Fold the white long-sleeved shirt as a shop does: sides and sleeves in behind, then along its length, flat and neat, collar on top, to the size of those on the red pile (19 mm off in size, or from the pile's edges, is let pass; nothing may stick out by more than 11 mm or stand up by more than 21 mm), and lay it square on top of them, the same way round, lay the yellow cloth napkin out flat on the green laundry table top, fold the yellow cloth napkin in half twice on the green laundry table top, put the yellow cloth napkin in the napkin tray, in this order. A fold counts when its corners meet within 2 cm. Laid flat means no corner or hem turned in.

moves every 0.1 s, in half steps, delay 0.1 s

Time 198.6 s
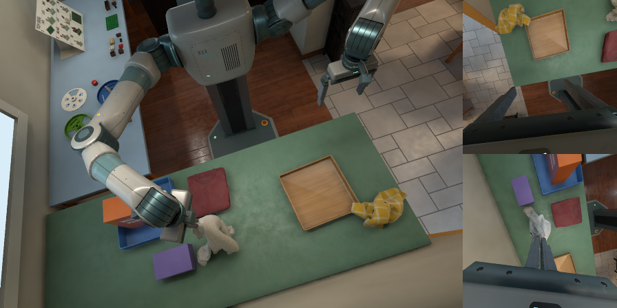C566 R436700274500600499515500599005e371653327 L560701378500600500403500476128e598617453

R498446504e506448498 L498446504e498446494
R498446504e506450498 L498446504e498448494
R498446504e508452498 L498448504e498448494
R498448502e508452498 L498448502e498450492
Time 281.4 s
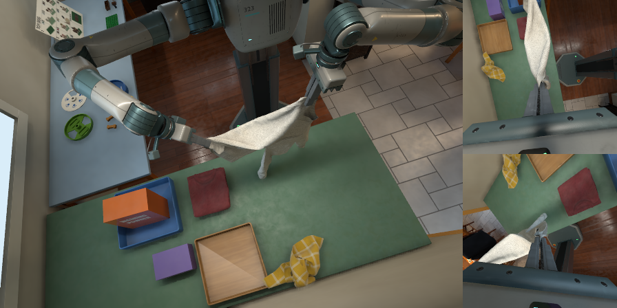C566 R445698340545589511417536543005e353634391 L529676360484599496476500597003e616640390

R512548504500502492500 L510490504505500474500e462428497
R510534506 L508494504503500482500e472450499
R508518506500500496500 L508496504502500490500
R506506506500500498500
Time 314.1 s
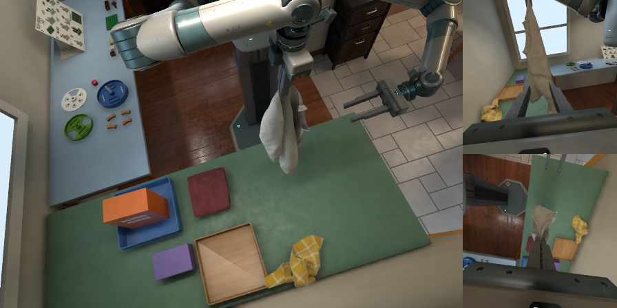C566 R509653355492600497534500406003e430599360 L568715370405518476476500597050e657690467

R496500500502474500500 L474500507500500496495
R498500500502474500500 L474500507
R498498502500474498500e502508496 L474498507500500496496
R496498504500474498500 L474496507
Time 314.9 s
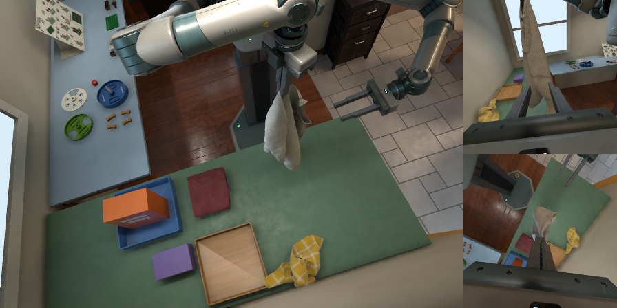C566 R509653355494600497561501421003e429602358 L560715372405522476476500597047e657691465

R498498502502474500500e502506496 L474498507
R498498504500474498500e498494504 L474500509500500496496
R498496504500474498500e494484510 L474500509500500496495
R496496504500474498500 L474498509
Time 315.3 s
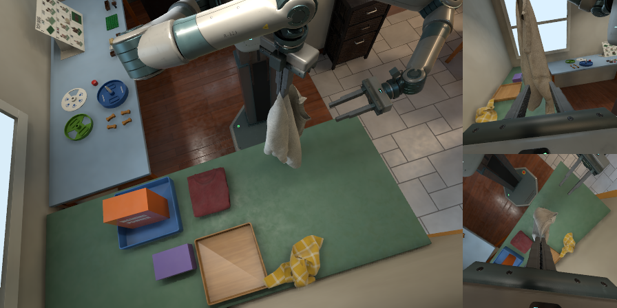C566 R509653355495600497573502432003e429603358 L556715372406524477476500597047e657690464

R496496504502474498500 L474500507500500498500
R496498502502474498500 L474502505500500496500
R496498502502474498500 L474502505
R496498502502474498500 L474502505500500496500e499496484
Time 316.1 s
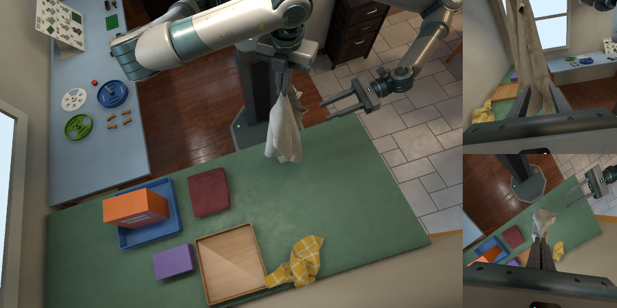C566 R508653355497600498591502458003e427604357 L547716374407527477476500597048e657690461

R498496502502472498500 L474496507500500498495
R496498502502474498500e498498500 L474498507500500496500
R496498504502474498500e494486508 L474498507
R496496504502474498500 L474498507500500496500
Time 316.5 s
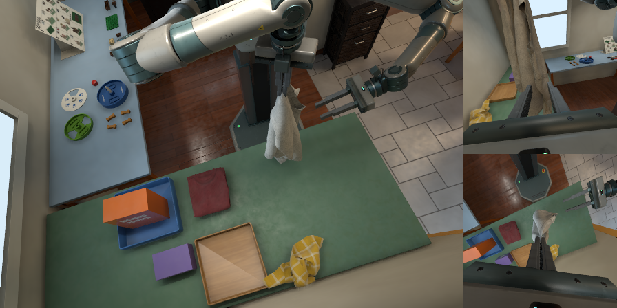C566 R509653355498600498597502474003e427605357 L543716375407529477476500597042e656690458

R496496504502474498500 L476500507
R498498504502474498500 L474500507500500496500
R498498504500474498500 L474500505
R498500504500474500500e502508496 L472500505500500496500
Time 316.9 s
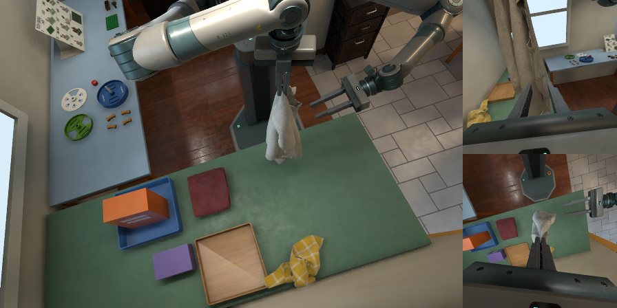C566 R508653355499600499599501489003e426604357 L539717376408531477476500597042e656690456

R496498504502474500500 L472502507502500496503
R498498504502474500500 L474500507
R498498504502476498500 L476500507
R496498502500480498500 L480500507500500498495
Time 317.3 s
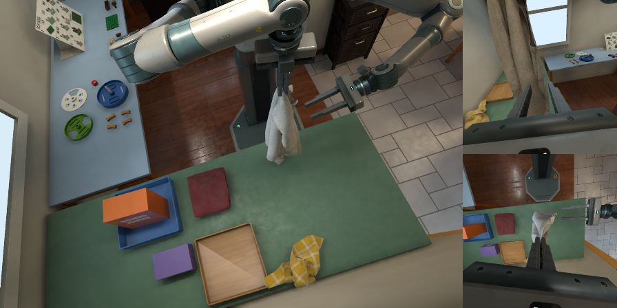C566 R509653355499600500600501507003e426606356 L534717377408533477476500597045e655689452

R496498502500486498500
R496498502500492500500 L492498504
hold
L496498502
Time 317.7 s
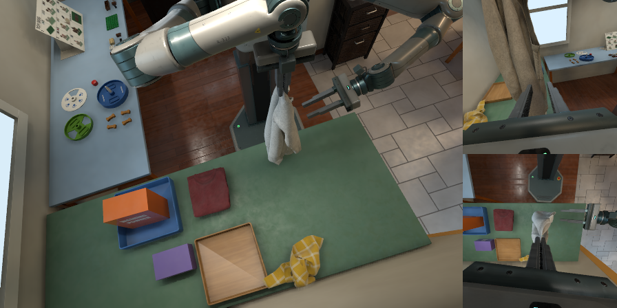C566 R508653355500600500599500515003e426607356 L532717377409533477476500597040e655689452

hold
hold
hold
hold
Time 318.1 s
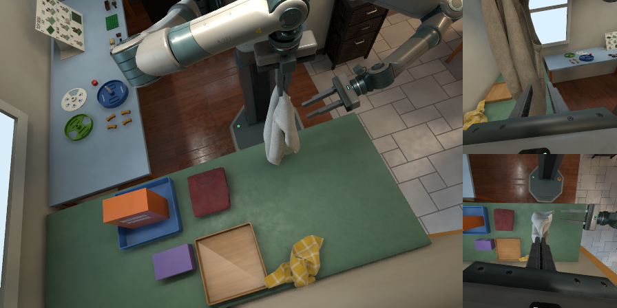C566 R509653355500600500599500515003e426607356 L532717377409533477476500597040e655689451

hold
hold
hold
hold
hold
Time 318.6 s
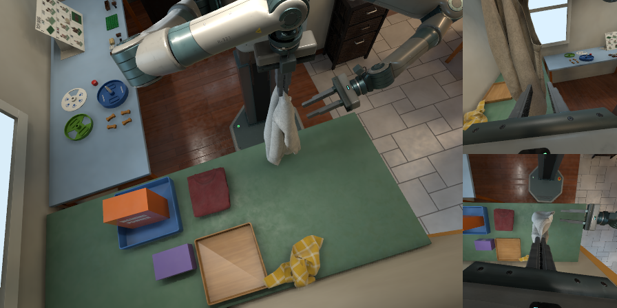C566 R509653355500600500599500515003e426607356 L532717377409533477476500597040e655689451

hold
hold
hold
hold
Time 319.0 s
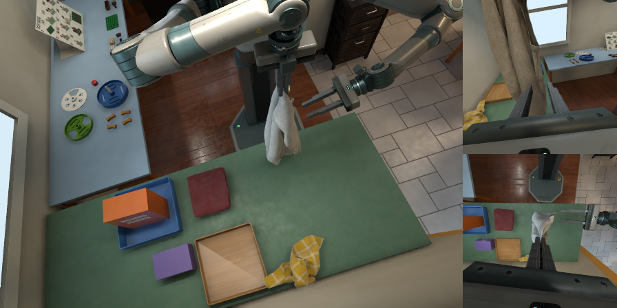C566 R509653355500600500599500515003e426607356 L532717377409533477476500597040e655689451

hold
hold
hold
hold
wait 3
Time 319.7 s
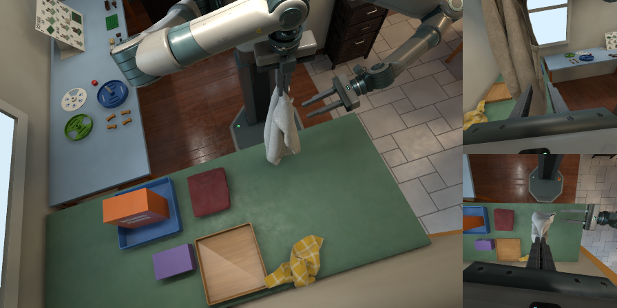C566 R509653355500600500599500515003e426607356 L532717377409533477476500597040e655689451

hold
hold
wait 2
L496492502
L494484502500500498497
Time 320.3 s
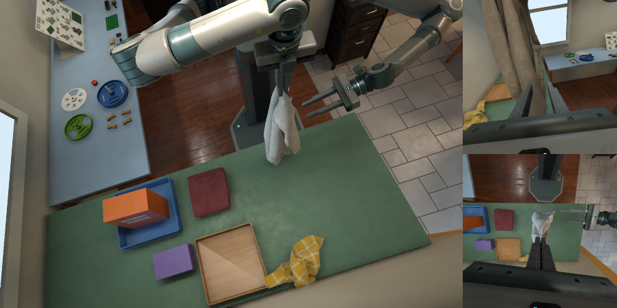C566 R509653355500600500599500515003e426607356 L532717377409533477476500597040e655689451

L490472504500500498507e501482486
L486464505
L482460505
L480462503500502500495
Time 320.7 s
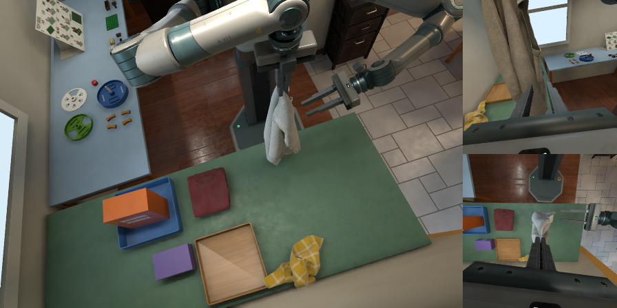C566 R509653355500600500599500515003e426607356 L531713377409534477476500597037e655687450

L476464501
L476466499500500500497
L474472499
L474476499e495484470
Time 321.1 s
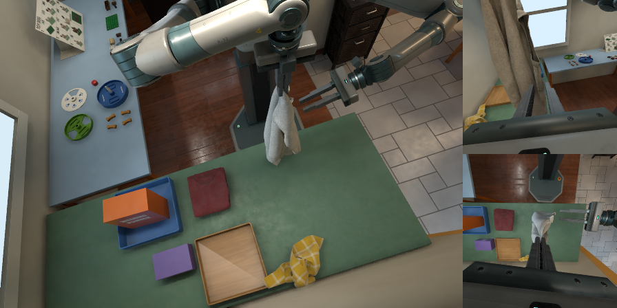C566 R509653355500600500599500515003e426607356 L528707377409534478476500597029e655684446

L472484499
L470490497
L466498495
L464502495500500500503
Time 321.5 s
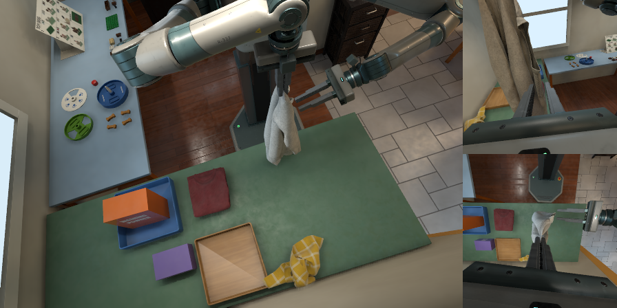C566 R508653355500600500599500515003e426607356 L524704376409534477476500597029e654682441

L460506492
L458508492500500498496
L458510492
L462512495
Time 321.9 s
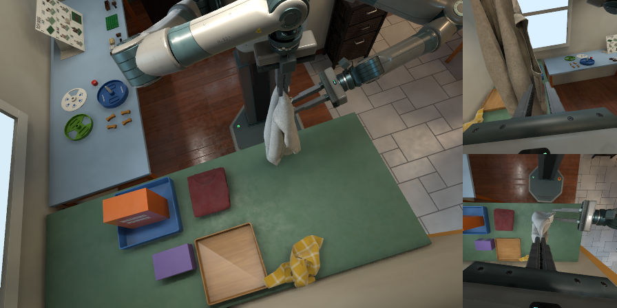C566 R509653355500600500599500515003e426607356 L517705375409534478476500597027e651683435

L470516497500500500500
L480516497
L488520498
L494524500
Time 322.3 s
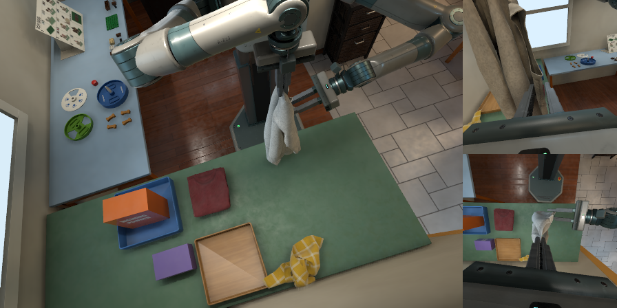C566 R508653355500600500599500515003e426607356 L512708374409534478476500597027e648684430

L494528500
L492530500
L492534500
L492536498e492518498
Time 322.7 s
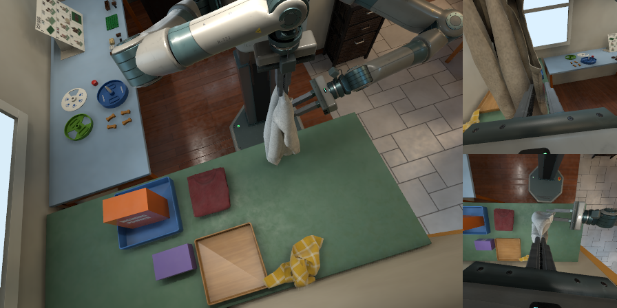C566 R508653355500600500599500515003e426607356 L512713373409534478476500597027e647688430

L496538498
L498538498
L498532500
L498522502
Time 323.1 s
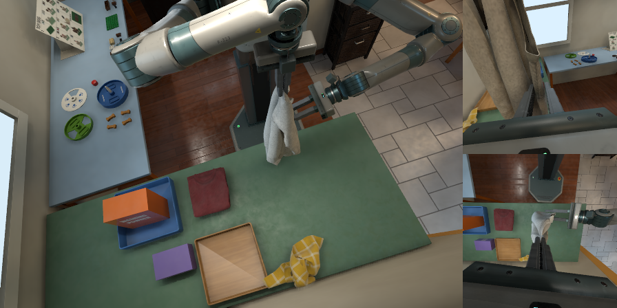C566 R508653355500600500599500515003e426607356 L511720372409534478476500597027e646691430

hold
L498504504
L498500502
hold
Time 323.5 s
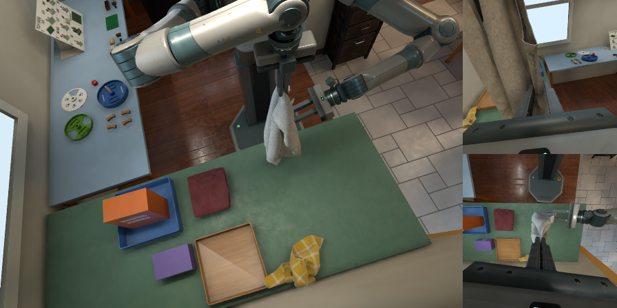C566 R508653355500600500599500515003e426607356 L511723372409534478476500597027e645693430

hold
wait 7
L496498502500500500486
hold
hold
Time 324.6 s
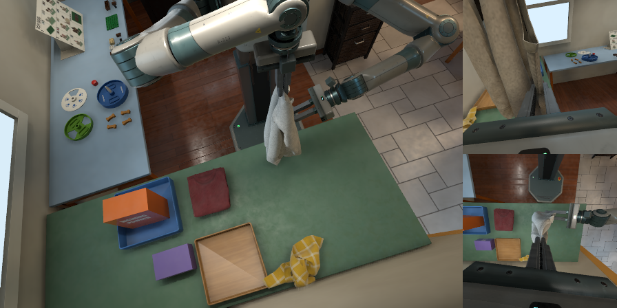C566 R508653355500600500599500515003e426607356 L511723372409534478476500597013e645693430

L498498504
L498498504500500500494
L498498504500500500494
L498498502500500500495
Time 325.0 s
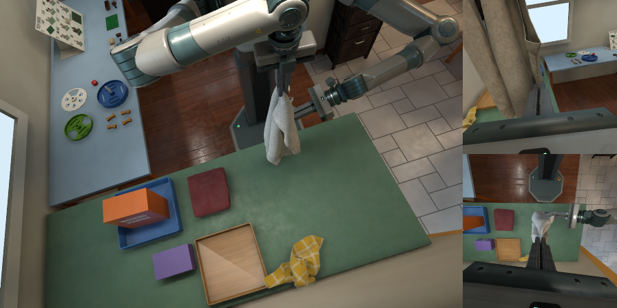C566 R508653355500600500599500515003e426607356 L511723372409534478476500597004e645693430

hold
hold
hold
hold
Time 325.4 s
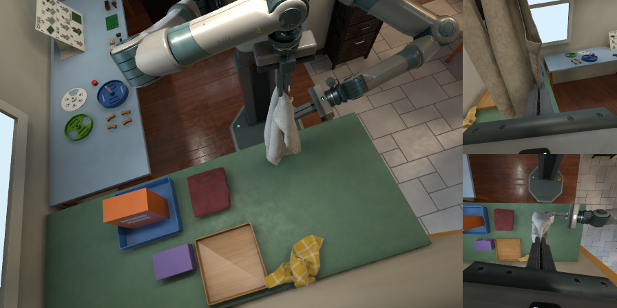C566 R508653355500600500599500515003e426607356 L511723372409534478476499597003e645693431

hold
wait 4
R496500504500504500500 L502498506500500496500
R496502506500508500500 L510496508500500494500
R494506508500516500500 L524492511502500488500
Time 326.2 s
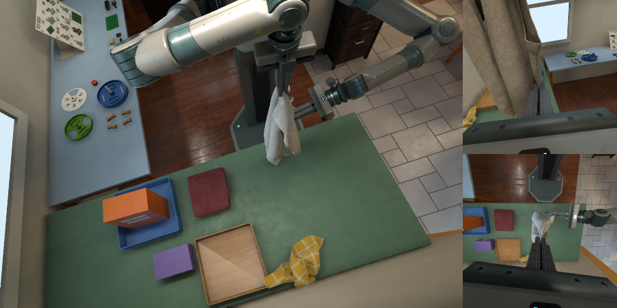C566 R508653355500600500599500514003e426607356 L512723372409535478476500597003e645693431

R494510510500524500500 L536490511505500484500
R492514512500530500500 L544484514505500480500
R491514514500532498500e488496504 L546480514505500478500
R491516514500532498500 L546478514505500478500
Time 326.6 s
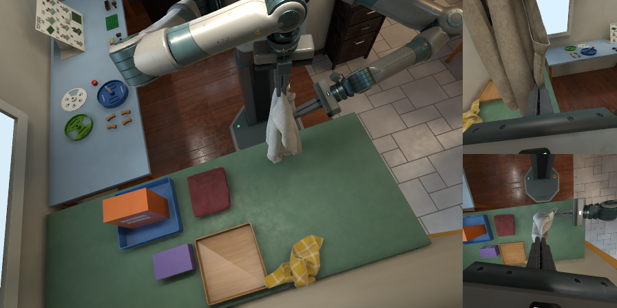C566 R508655357500600500600500499003e425607356 L518721374413544478476500597003e649687432

R489516514500534500500 L546478512505500478500
R489518514502534500500 L548478512505500478500
R492516512502534500500 L548476510505500478500e514446507
R492516512500534500500 L548476508505500476500
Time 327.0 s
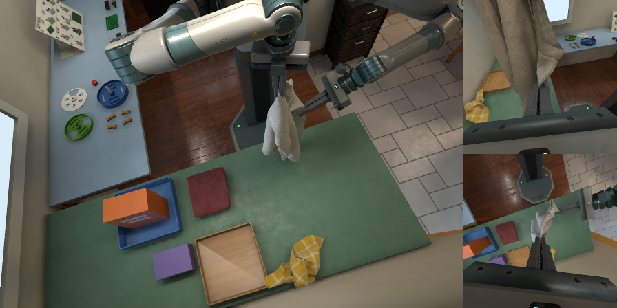C566 R506659359500600500598500479003e423606357 L527717376419555479475500597003e652678435

R492516512500534500500e492494506 L546474510505500476500
R491518514500534500500 L546472512507500474500
R493518516500534498500 L547472516507500474500
R493518516500534500500 L549470516507500472500
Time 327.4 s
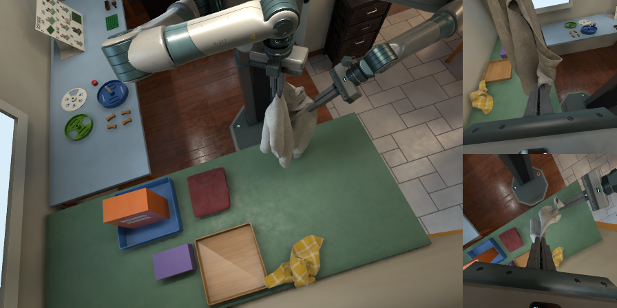C566 R506662360500600500591500459003e421605358 L536713377428567481475500597003e654669437

R493518514500532500500 L554468514507500472500
R491518514500532500500 L554464514507500472500
R491520514500534500500 L552462514507500472500
R491520514500534498500e492494504 L548460512507500472500
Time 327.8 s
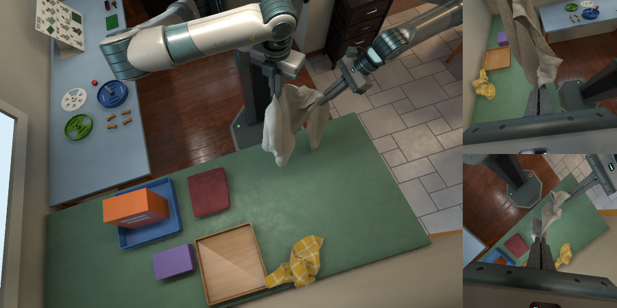C566 R505666362500600500582500442003e420604358 L545708379440579484475500597003e655660438

R490520512500534500500 L544458510507500472500
R490522512500534500500 L540458508507500472500
R492524512500534500500 L538458507507500470500
R494524510500532500500 L534460507507500468500
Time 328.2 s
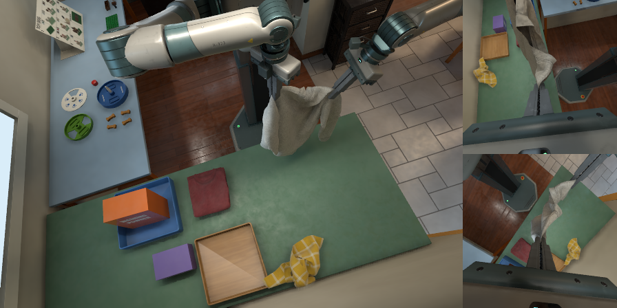C566 R504670364500600500568500426003e419603359 L553701381454588488475501597003e655652436

R494524508500532500500 L532458505507502468500
R494524508500534498500 L532456505509500468500
R494526510500534498500 L534454507509500466500e471438463
R494526510500534498500e498498502 L532456507509500466500
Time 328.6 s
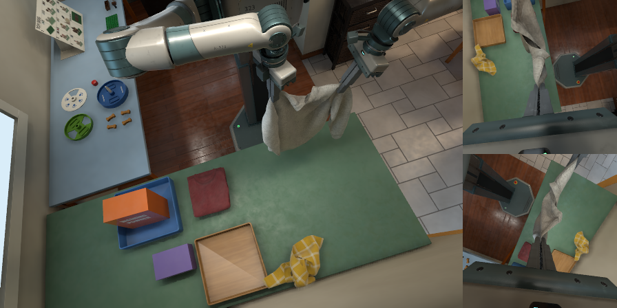C566 R503674365500600500552500414003e418603359 L560694382471595492475500597003e652643431

R492526510500534500500 L530456505507500466500
R492526508500532500500 L526456505507500466500
R492526508500530500500 L522458503507500468500
R494520506500524500500 L516466503505500474500
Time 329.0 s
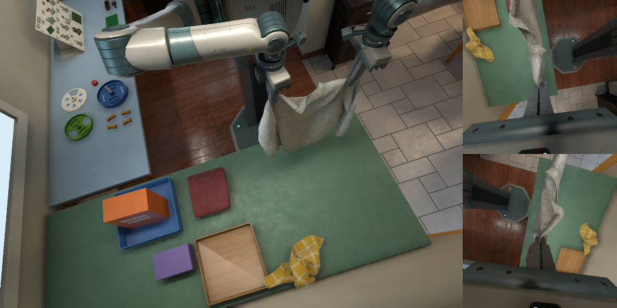C566 R502679366500600500534500406003e418603360 L565686382490599497475501597003e646632425

R494514504500518500500 L510474502505500482500
R496506502
hold
hold
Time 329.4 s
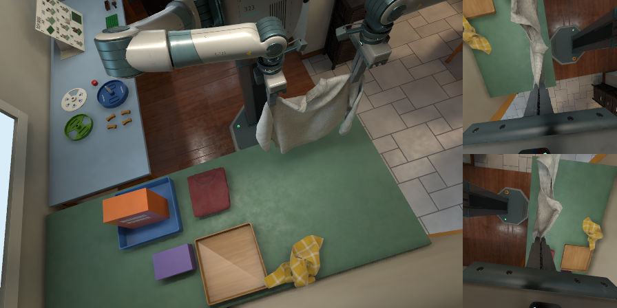C566 R502682366500600500524500403003e417603359 L567682382500600500476501597003e642626421

hold
hold
hold
hold
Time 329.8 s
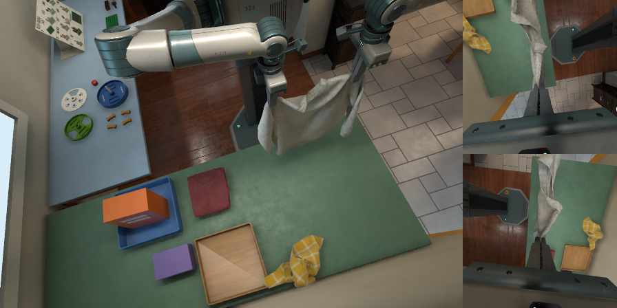C566 R502682366500600500524500403003e417603359 L567682382500600499476501597003e642626421

hold
hold
hold
hold
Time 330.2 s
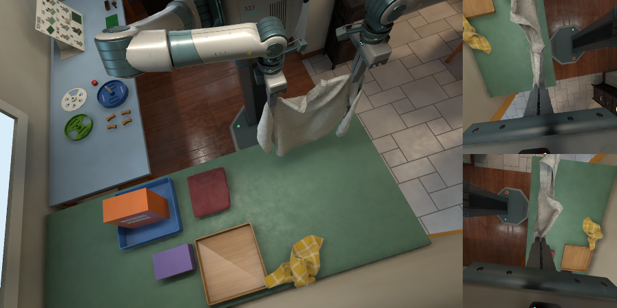C566 R502682366500600500524500403003e417603359 L567682382500600500476501597003e642626421

hold
hold
hold
hold
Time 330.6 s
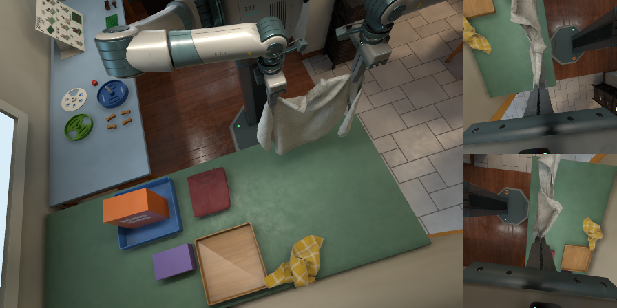C566 R502682366500600500524500403003e417603359 L567682382500600499476501597003e642626421

hold
hold
hold
hold
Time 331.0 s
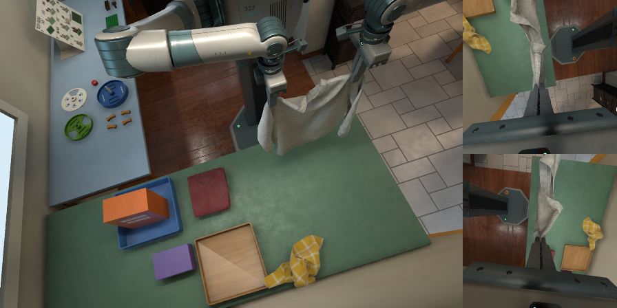C566 R502682366500600500524500403003e417603359 L567682382500600499476501597003e642626421

hold
hold
hold
hold
hold
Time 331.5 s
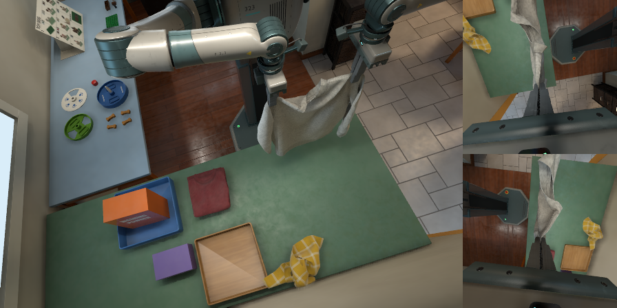C566 R502682366500600500524500403003e417603359 L567682382500600499476501597003e642626421

hold
hold
hold
hold
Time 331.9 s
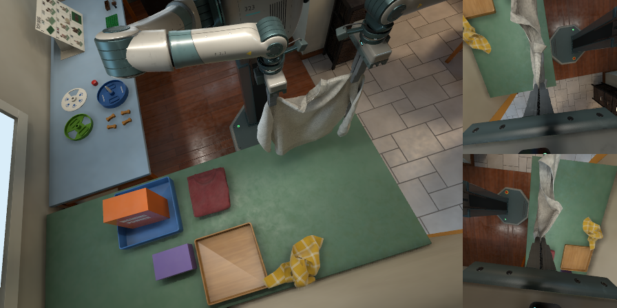C566 R502682366500600500524500403003e417603359 L567682382500600499476501597003e642626421

hold
B495503502
B484509505
B471516509
